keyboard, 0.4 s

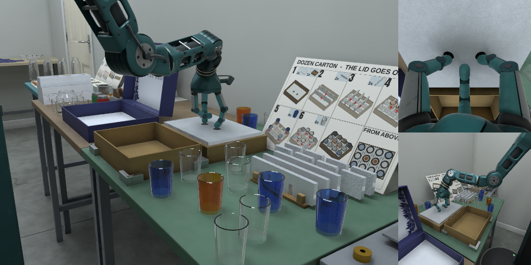R 20 286 1097, 0 100 0, 5 0 -100, 42, tips 0 -37 153, 32 19 153, 12 -7 128. Base. Camera 363, 0 28 96, 100 0 0

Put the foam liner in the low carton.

> f6
